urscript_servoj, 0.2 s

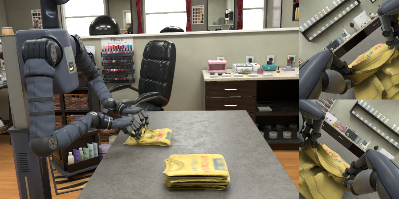R joints 1 22 -66 113 -59 -61 77, 396 7 47, 58 12 -81, 80 12 59, 0, tips 15 37 125, 22 51 126, 4 50 126, -12 47 122, -28 49 109. L joints 10 55 -68 119 -55 -42 100, 421 138 45, 54 -23 -81, -76 28 -59, 0, tips 15 -37 125, 22 -53 126, 3 -52 126, -13 -47 121, -27 -49 109. Torso joints 755. Base. Camera 510 -1404 543, -3 97 -23, 100 3 -4
servoj([0.0218, 0.3823, -1.1559, 1.9799, -1.0211, -1.0661, 1.3450]) # right
rq_move(255) # right
set_thumb([0.015, 0.037, 0.125]) # right
set_index([0.022, 0.051, 0.126]) # right
set_middle([0.004, 0.050, 0.126]) # right
set_ring([-0.012, 0.047, 0.122]) # right
set_little([-0.028, 0.049, 0.109]) # right
servoj([0.1761, 0.9623, -1.1813, 2.0847, -0.9637, -0.7284, 1.7482]) # left
rq_move(255) # left
set_thumb([0.015, -0.037, 0.125]) # left
set_index([0.022, -0.053, 0.126]) # left
set_middle([0.003, -0.052, 0.126]) # left
set_ring([-0.013, -0.047, 0.121]) # left
set_little([-0.027, -0.049, 0.109]) # left
set_torso([0.755])
set_base([0.000, 0.000, 0.0000])

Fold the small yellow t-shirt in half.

servoj([0.0164, 0.3879, -1.1591, 1.9724, -1.0515, -1.0599, 1.3658]) # right
set_thumb([0.017, 0.060, 0.115]) # right
set_index([0.020, 0.037, 0.120]) # right
set_middle([0.004, 0.044, 0.122]) # right
set_ring([-0.013, 0.048, 0.121]) # right
servoj([0.1598, 0.9665, -1.1761, 2.0794, -1.0088, -0.7294, 1.7744]) # left
set_thumb([0.017, -0.064, 0.115]) # left
set_index([0.020, -0.038, 0.120]) # left
set_middle([0.004, -0.044, 0.122]) # left
set_base([0.000, 0.000, -0.0002])
